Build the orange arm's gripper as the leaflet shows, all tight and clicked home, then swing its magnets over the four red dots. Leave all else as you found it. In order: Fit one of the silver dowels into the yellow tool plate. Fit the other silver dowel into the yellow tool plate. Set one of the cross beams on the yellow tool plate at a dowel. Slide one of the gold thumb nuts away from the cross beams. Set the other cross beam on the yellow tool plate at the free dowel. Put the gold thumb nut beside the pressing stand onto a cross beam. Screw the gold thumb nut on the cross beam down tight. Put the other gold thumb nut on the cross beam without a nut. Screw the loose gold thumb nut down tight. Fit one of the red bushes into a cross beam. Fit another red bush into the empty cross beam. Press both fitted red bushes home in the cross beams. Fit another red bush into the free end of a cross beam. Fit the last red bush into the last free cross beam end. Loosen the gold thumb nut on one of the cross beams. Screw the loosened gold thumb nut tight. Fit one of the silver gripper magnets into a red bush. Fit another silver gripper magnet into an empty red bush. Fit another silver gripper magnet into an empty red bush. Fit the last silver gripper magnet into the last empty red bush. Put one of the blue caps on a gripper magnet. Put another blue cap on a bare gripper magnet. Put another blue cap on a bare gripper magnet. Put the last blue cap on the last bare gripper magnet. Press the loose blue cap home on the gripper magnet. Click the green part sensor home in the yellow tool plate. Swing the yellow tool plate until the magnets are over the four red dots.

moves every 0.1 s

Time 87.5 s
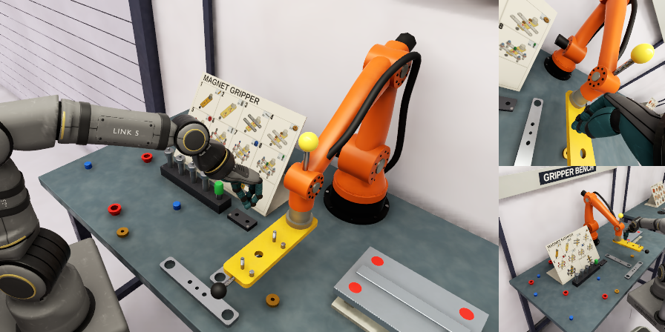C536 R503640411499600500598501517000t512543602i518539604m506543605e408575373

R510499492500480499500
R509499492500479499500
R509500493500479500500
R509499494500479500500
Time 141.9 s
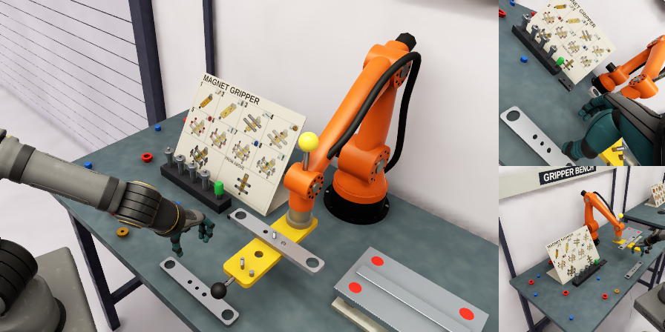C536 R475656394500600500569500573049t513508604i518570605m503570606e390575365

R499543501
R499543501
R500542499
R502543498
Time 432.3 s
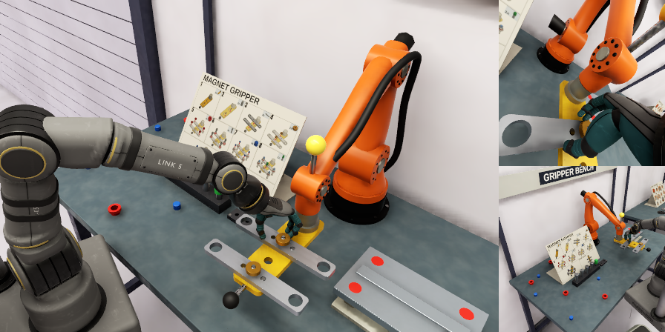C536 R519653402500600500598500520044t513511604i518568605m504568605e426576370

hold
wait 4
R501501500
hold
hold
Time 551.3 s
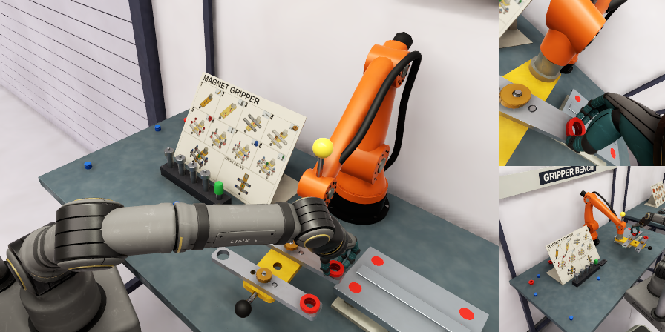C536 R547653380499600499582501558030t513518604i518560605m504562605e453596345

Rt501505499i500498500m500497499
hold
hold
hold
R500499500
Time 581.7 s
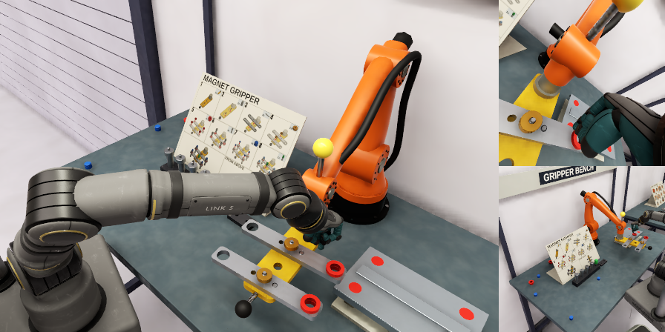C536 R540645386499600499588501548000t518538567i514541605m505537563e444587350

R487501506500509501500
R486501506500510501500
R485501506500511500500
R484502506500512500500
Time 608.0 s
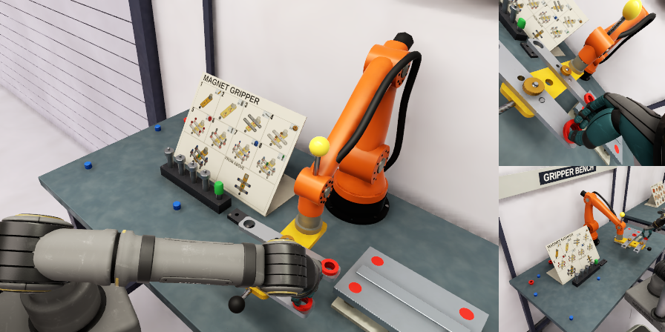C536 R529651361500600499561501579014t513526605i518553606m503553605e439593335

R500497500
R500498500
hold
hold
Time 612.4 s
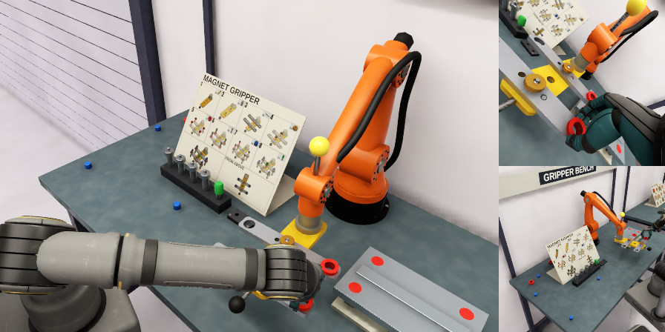C536 R529653361500600499561501579028t513519605i518559605m503561605e440594334

Rt499500500
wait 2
Rt500501500
R500500501
Rt500501500
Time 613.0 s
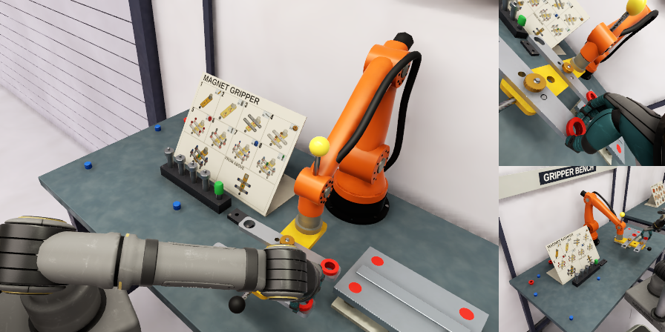C536 R529653361500600499561501579030t513518605i518561605m503561605e440594334

R500499501
R500498500
hold
R501498500
hold
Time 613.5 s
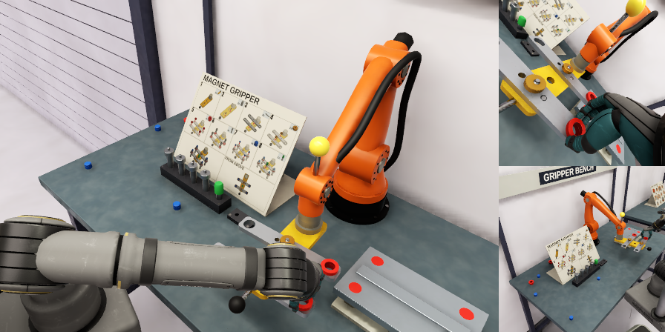C536 R529653361500600499561501579031t513518605i518561605m503561605e439594334

R501499500
hold
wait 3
Rt500500499i499500500m500500501
Rt500497500i499503500m500503500
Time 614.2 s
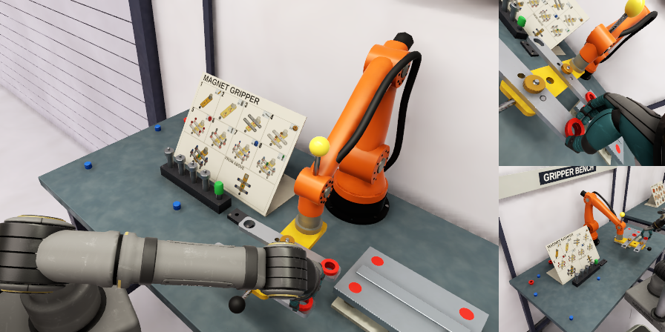C536 R529652361500600499561501579031t513518605i518561605m503561605e439594335

Rt500494500i500506500m500505500
Rt500494500i500506500m500506500
R500500501
hold
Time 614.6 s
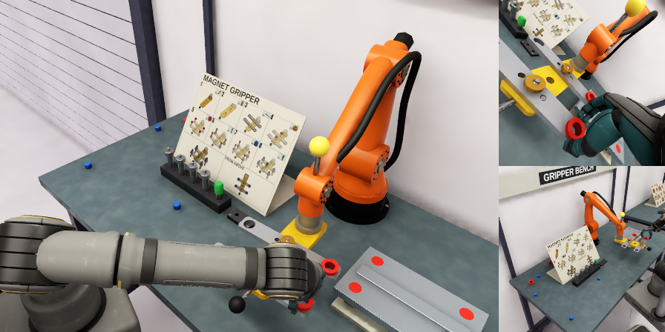C536 R529653361500600499561501579043t513512604i518567605m503567605e439594334

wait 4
R501501500
R501503501
R501504501
R501504501
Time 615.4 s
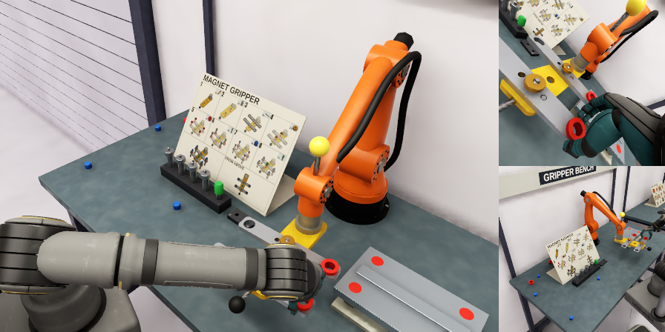C536 R529653362500600499561501579044t513511604i518567605m503568605e440594334

hold
hold
hold
Rt500504500i500497500m500497500
Rt500506500i500495500m500495500
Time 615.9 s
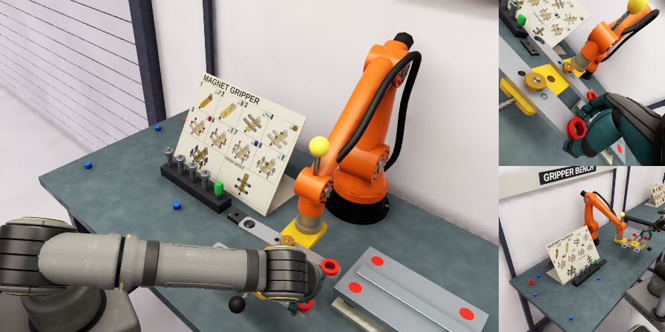C536 R529654362500600499561501579041t513513604i518566605m503567605e440594334

Ri500495500m500495500
Rt500501500i500499500m500499500
Rt500505499i500497499m500498499
Rt500501500i500498500m500497500
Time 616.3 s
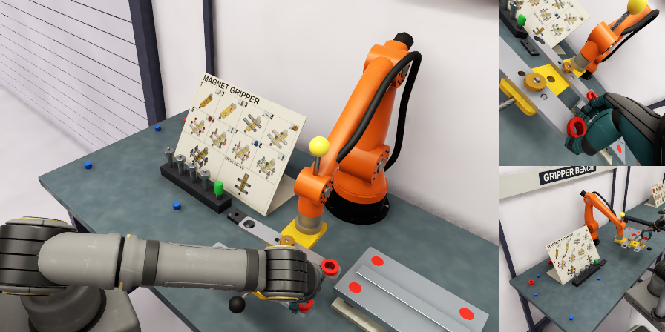C536 R529654362500600499561501579033t513517604i518562605m503563605e440594334

Rt500502500m500498500
Rt500505500i500496500m500498500
Rt500501500i500499500
Rt500503500i500498500m500498500
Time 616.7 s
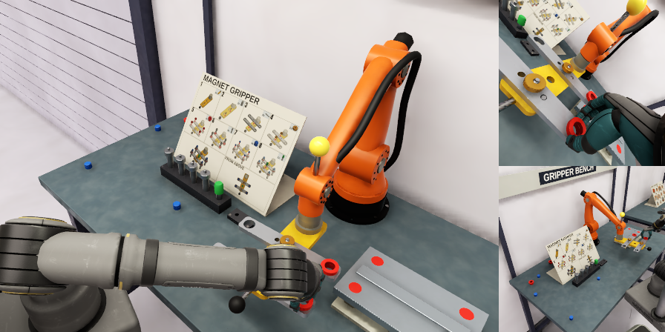C536 R529653362500600499561501579029t513519604i518560605m503561605e440594334

Rt500506499i500496499m500497499
R501502500i500495499
Ri500496499
Rt500503500i500499500
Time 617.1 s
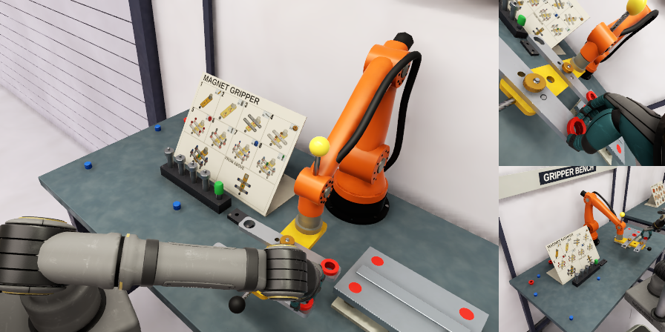C536 R529653361500600499561501579026t513521604i518558605m503560605e440594334

Rt500501500m501498500
Rt499500500i499500500
hold
hold
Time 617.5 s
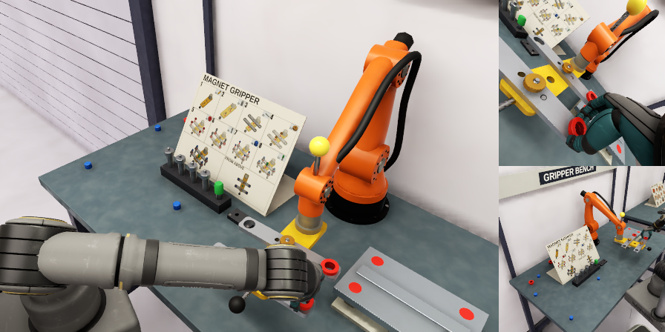C536 R529653362500600499561501579028t512519604i517559605m504560605e440594334

Rt500501500m500499500
hold
hold
R501501500t500503500
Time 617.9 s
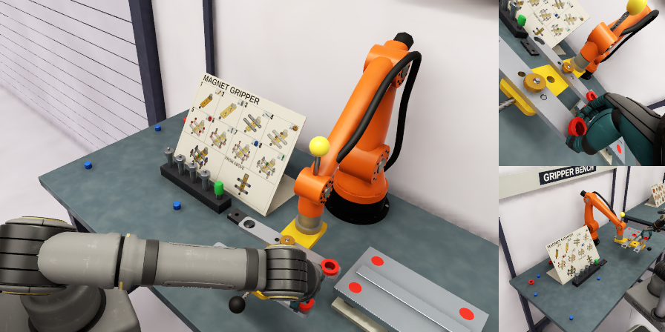C536 R529653361500600499561501579029t513519604i517559605m504561605e440594334

R501500500
Ri500498500m500498500
R502499500t500502500
Rt500501500i500499500
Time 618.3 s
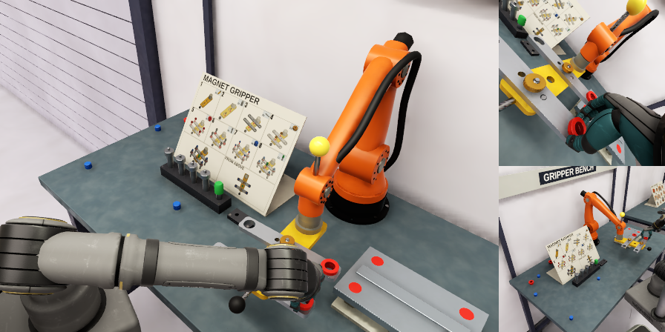C536 R529653361500600499561501579028t513519605i518559605m503560606e440594334

R501499500
R500500501
Rt500501500i500500501m500501500
hold
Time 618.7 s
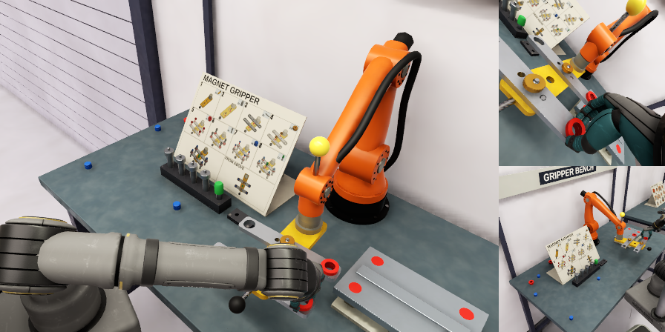C536 R529653361500600499561501579030t513517605i518560606m503561606e440594334

hold
hold
Ri500500499
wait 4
Rt500506499i500495500m500496499
Rt499503500i500499501m500497500
R500500500t500504499i500499500m500498499
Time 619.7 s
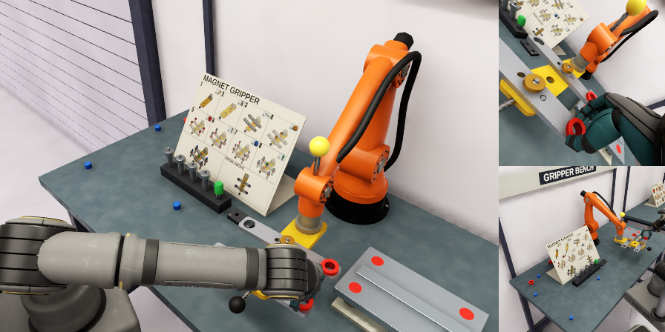C536 R529653362500600499561501579029t513519605i518559605m503560605e440594334

Rt500508498i499496499m500497499
Rt500510498i499494498m500496499
hold
Rt500509498m501496499
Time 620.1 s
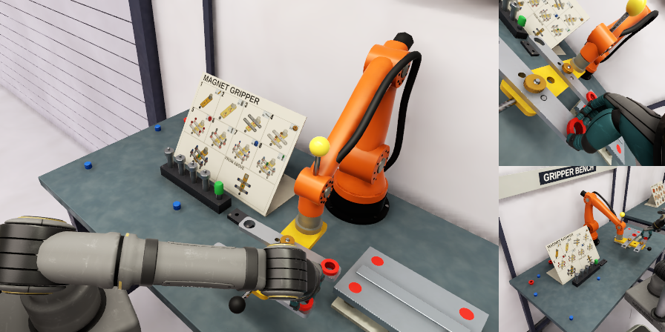C536 R529653362500600499561501579025t513521604i517558605m503559605e440594334

hold
Rt500507499i500497500
Rt499506499m500498500
hold
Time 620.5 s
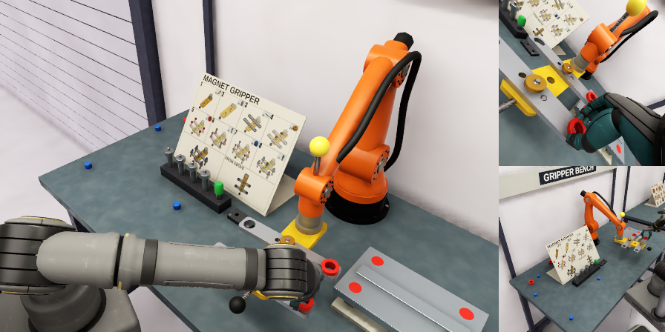C536 R529653361500600499561501579025t514521604i517558605m504559605e440594334

Rt499505499i500497500
Rt499504500i500498500
Rt499503500i500499500m500499500
Rt499502500
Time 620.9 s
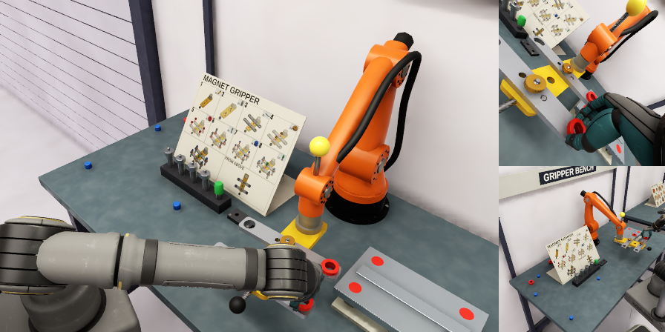C536 R529653361500600499561501579026t514520605i518558606m503559605e440594334

hold
Rt499502499
hold
hold
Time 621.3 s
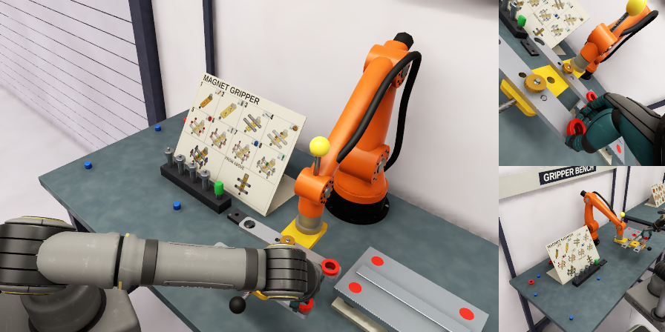C536 R529653361500600499561501579028t513519605i518558606m503559606e440594334

R501499501i500499500
R501498501
R502496500
R502496500t500503500
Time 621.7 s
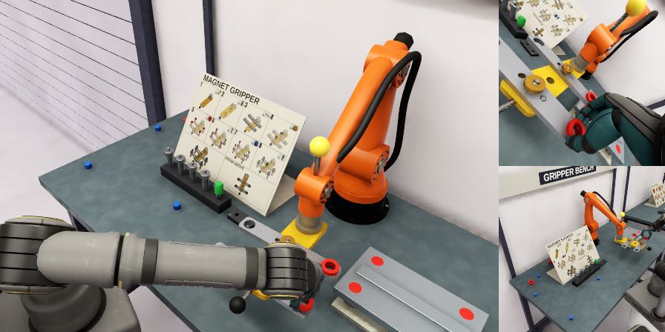C536 R529653361500600499561501579028t513518605i518558606m503559606e440594334

R501496500
R501497500
hold
hold
